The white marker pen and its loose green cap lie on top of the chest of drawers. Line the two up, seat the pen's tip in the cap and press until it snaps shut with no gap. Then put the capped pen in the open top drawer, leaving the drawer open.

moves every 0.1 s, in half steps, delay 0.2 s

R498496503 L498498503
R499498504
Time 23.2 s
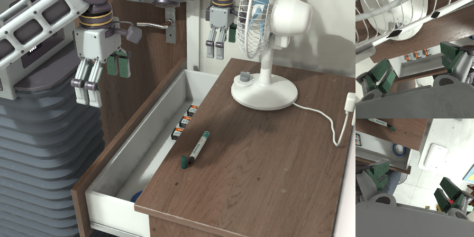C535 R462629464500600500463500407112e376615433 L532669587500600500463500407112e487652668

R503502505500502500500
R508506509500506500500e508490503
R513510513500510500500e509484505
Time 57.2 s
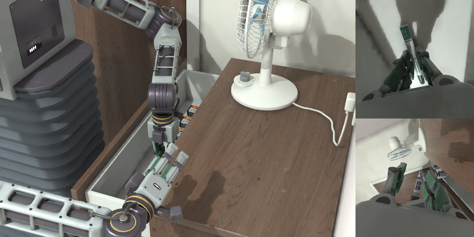C535 R494676461538500593447582522050e376659438 L486743545500600500593500463015e484672645

L499506502
hold
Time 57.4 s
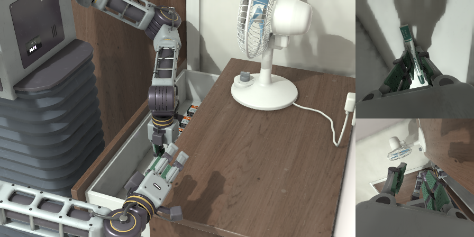C535 R494676461538500593447582522050e376659438 L486744545500600500593500463015e484672645

L499500502
hold
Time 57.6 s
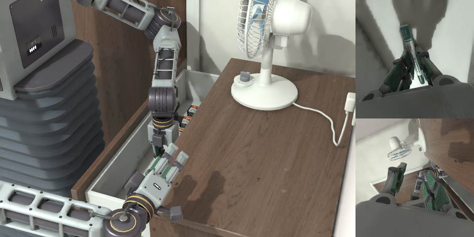C535 R494676461538500593447582522050e376659438 L486745545500600500593500463015e484673645

hold
L499498504500500500527
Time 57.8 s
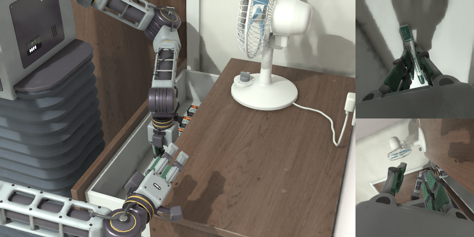C535 R494676461538500593447582522050e376659438 L486745545500600500593500463015e484673644

hold
hold
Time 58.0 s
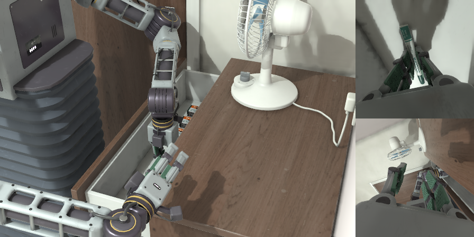C535 R494676461538500593447582522050e376659438 L486745545500600500593500463015e484673644

hold
hold
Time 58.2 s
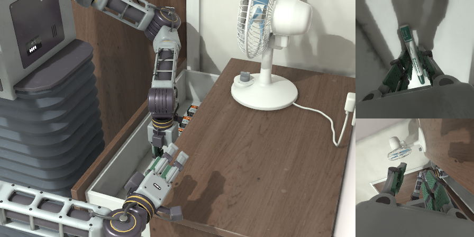C535 R494676461538500593447582522050e376659438 L486745545500600501593500463033e484673645

hold
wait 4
L499494502
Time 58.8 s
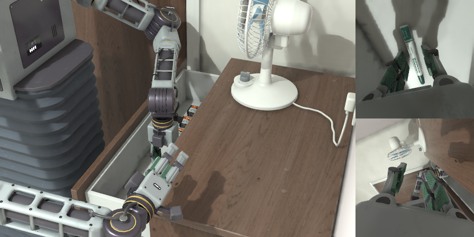C535 R494676461538500593447582522050e376659438 L486745545500600500593500463042e484673645

L499488502
L499476502
L500464503
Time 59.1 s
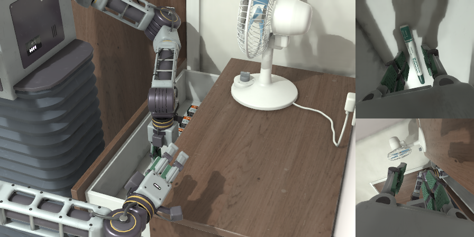C535 R494676461538500593447582522050e376659438 L486745545500600500593500463042e484673645

L500454503e511480499
L499446502
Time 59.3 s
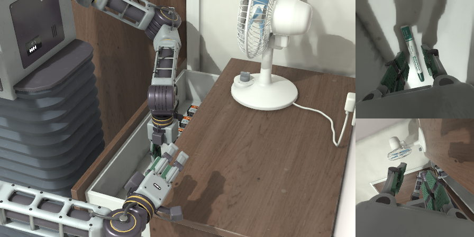C535 R494676461538500593447582522050e376659438 L486742545500600500593500463042e484672645

L500438500
L499434502
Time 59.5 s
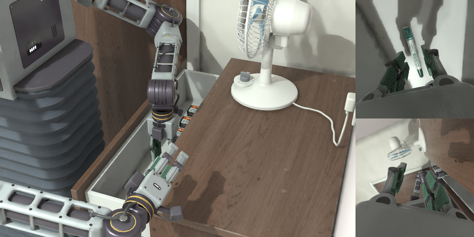C535 R494676461538500593447582522050e376659438 L486737545500600500593500463042e485670645

L499428502
L499426502e514472496
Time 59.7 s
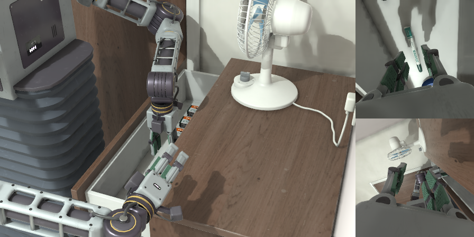C535 R494676461538500593447582522050e376659438 L486730545500600500593500463042e486668645

L502426501
L500428503
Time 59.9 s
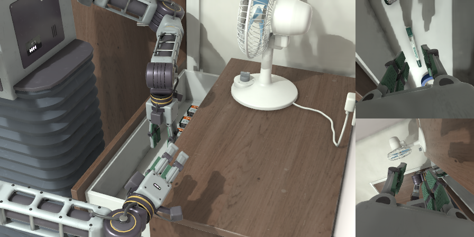C535 R494676461538500593447582522050e376659438 L486723545500600500593500463042e487666646

L499432502
L499434502
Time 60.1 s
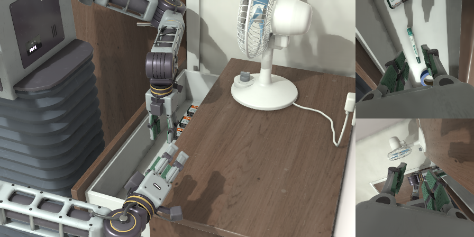C535 R494676461538500593447582522050e376659438 L487713545500600500593500463042e489661645

R499496504498500499503 L500436500
L502442501
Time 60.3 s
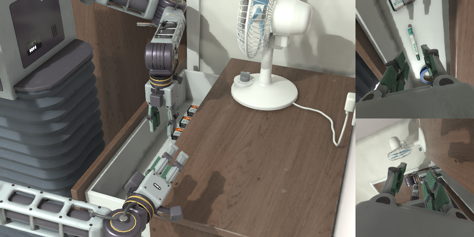C535 R494676461538500593447582522050e376659438 L487708545500600500593500463042e490660645

R498496503500500500510 L504448501e509476492
L504452501e509476492
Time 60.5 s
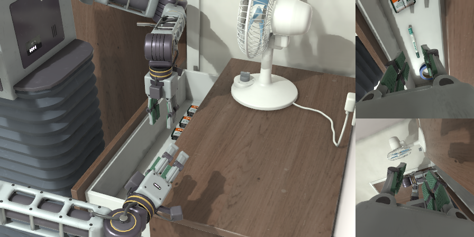C535 R494676461538500593447582521053e377659438 L487700544500600500593500463042e491657644

R498496503500500500512 L503454500500500500511
L501458498
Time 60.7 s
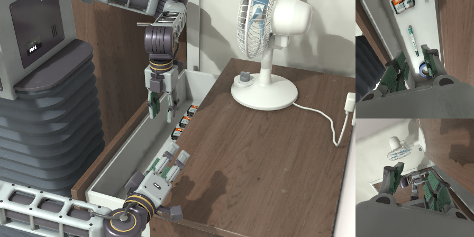C535 R494676461538500593447582522061e376658438 L488695544500600500593500463042e492654643

R499496502500500500517 L502462497500500500527
L503466500
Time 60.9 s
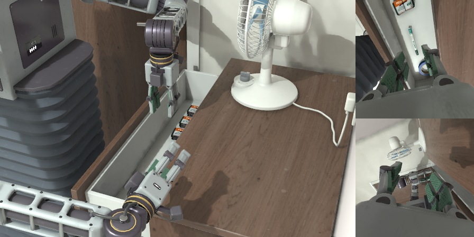C535 R494676461538500593447582522073e376659438 L488691544500600500593500463049e492654643

R499496504500500500519 L503470500500500500528
L503472500
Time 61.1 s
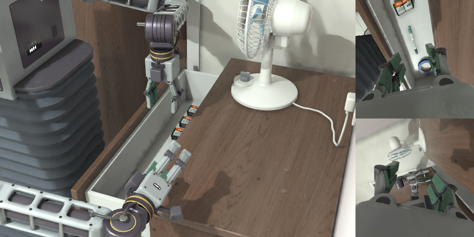C535 R494676461538500593447582522087e376659438 L488687543500600500593500463069e493652642

R498496503500500500515 L501476498500500500527e505484491
L503480500e505480497
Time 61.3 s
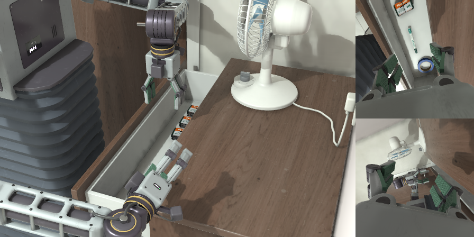C535 R494676461538500593447582522100e377659438 L489685543500600500593500463086e493651641

R498496503498500499506 L502484501500500500515e504484498
L500490503e502488497
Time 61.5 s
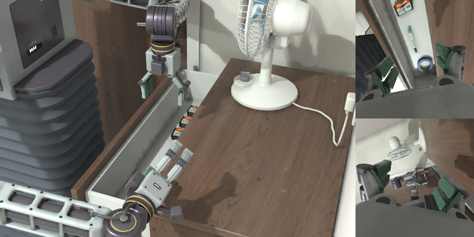C535 R494676461538500593447582522109e377659438 L489682543500600500593500463104e494649640

R499496504500500500500 L499494502
hold
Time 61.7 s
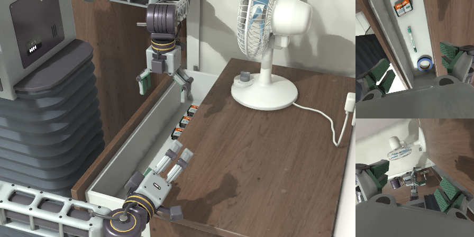C535 R494676461538500593447582521112e376659438 L489681543500600500593500463112e494647640

hold
hold
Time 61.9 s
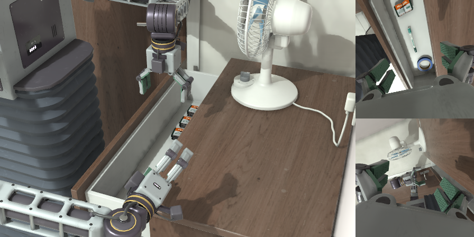C535 R494675461538500593447582522112e376658438 L489681542500600500593500463112e494646640

hold
hold
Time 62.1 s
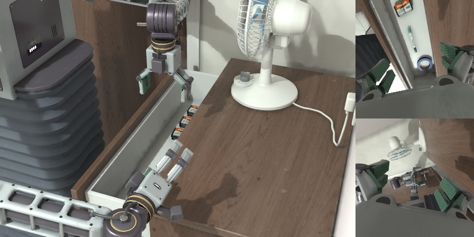C535 R494676461538500593447582522112e377659438 L489681542500600500593500463112e494646640

hold
hold
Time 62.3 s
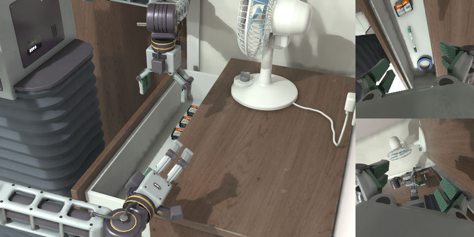C535 R494676461538500593447582522112e377659438 L489681542500600500593500463112e494646640

hold
hold
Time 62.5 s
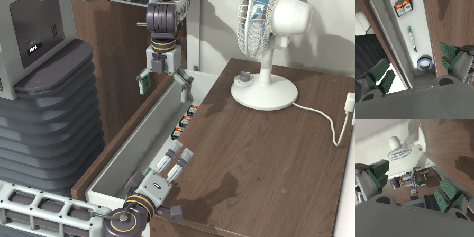C535 R494676461538500593447582522112e377659438 L489681542500600500593500463112e494646640

hold
hold
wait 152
done
